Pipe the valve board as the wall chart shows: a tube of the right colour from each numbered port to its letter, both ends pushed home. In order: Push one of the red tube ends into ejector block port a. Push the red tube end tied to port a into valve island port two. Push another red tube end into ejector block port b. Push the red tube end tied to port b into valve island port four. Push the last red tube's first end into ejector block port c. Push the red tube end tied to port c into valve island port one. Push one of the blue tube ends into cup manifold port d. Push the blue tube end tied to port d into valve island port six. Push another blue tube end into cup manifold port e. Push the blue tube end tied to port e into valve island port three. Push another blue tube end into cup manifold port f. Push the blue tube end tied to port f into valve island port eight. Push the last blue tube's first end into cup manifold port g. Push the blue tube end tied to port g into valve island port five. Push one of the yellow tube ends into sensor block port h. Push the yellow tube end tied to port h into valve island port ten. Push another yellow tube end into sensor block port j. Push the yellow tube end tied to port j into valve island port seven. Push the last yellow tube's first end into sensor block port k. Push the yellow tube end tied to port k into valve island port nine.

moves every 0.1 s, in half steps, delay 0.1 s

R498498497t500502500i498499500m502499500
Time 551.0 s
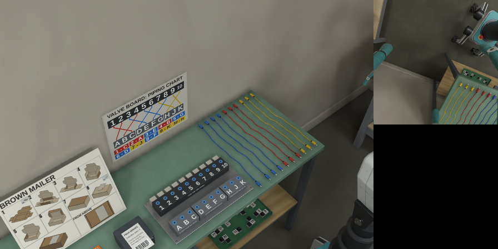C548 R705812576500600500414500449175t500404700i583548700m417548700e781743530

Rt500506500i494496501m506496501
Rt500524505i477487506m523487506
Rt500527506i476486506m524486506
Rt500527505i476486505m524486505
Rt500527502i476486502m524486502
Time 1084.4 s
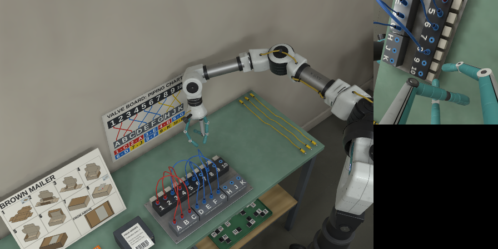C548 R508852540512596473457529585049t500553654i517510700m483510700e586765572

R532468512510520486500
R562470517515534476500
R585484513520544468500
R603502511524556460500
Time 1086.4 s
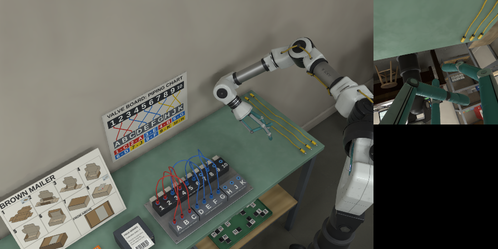C548 R583858552567561458573435523049t500553654i517510700m483510700e613770588

R616536524531566453500e614540527
R622542525530564454500e615536522
R624550524527558458500e614532516
R617556521520550465500e602534509
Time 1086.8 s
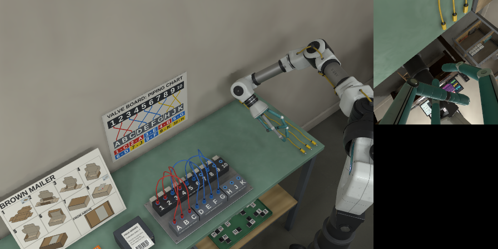C548 R604865556562551440550416480049t500553654i517510700m483510700e636777593

R602562516517538475500
R578564513511524483500
R559562509
R539554505
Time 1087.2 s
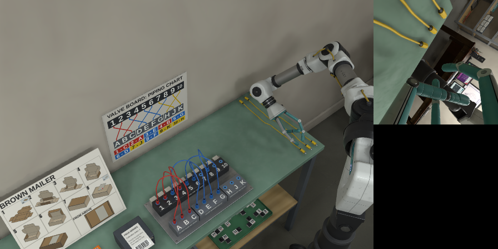C548 R620875559555548431531412464049t500553654i517510700m483510700e647782594

R528544503502500499500e504526495
R517526501
hold
hold
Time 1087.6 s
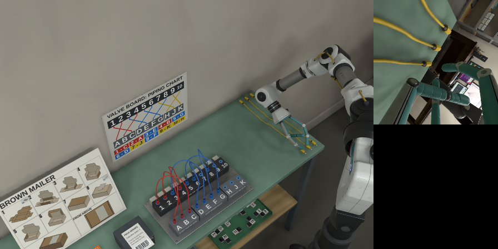C548 R625883560555547431529412463049t500553654i517510700m483510700e647785593

hold
hold
R499504498
R499512498501502502500
R499522498
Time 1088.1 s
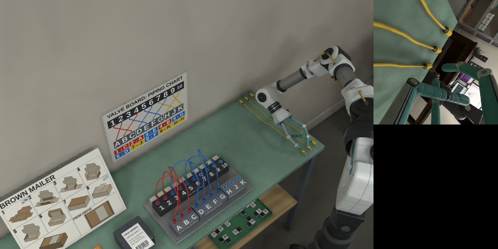C548 R625883560555547431529412463049t500553654i517510700m483510700e647785593

R499526498
R501526497500502500500
R501524497
R502518499
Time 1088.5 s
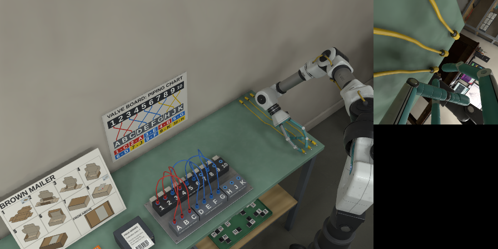C548 R624888560554548431529412462049t500553654i517510700m483510700e645788592

R501514497
hold
hold
Rt500499501
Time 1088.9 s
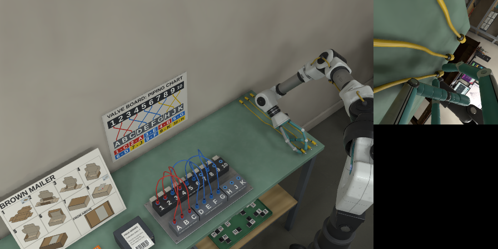C548 R624890560554548431529412462050t500554653i517510700m483510700e644789592

Rt500498502
Rt500497503
Rt500496504
Ri495497501m505497501
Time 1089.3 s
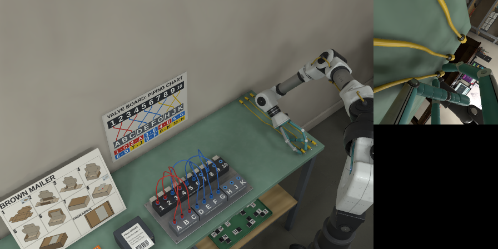C548 R624890560553548431529412462049t500554654i517510700m483510700e644789592

Rt500496503
Rt500497501i494496500m505497500
Rt500498500i494496499m506496499
Rt500499499m505497499
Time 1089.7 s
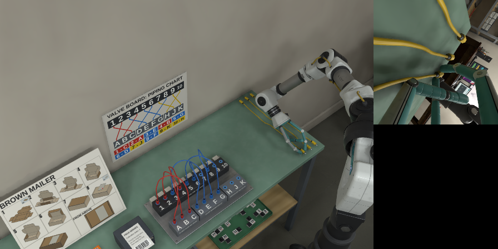C548 R624890560553549431530413461041t500552655i512507701m488507700e645788592

Rt500501500i492495498m507496499
Ri491494496m508496498
Rt500501501m509495497
Ri491493496m510494496
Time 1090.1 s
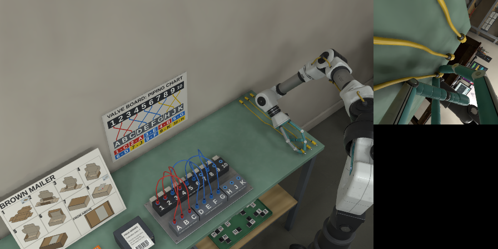C548 R624890560553548431530412462040t500553654i511507701m489507701e644789592

hold
Ri491493496
hold
hold
R493482497501500502500i493494498
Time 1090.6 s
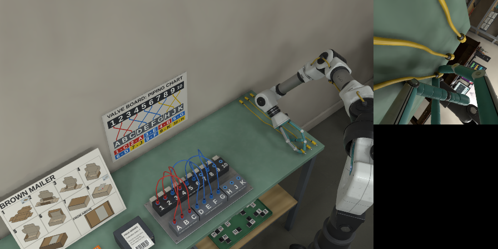C548 R624890560554548430529412462039t500554654i510506700m489506701e644789592

R482464495504500502500
R463438491506500506500i492496497m509497497
R447424485510498508500i491501498m507500498
R424418479515498512500m507499498
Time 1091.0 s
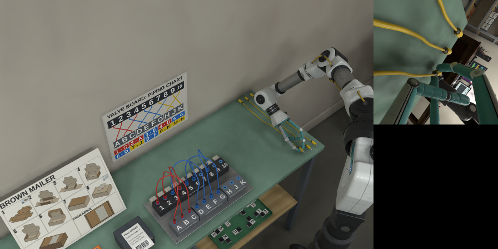C548 R620884559553550432531413460037t500554654i511502700m490503700e646785593

R406420471521496517500i492500498m507498498
R390428465526496521500
R385436461530496523500e471464503
R382444456531496525500
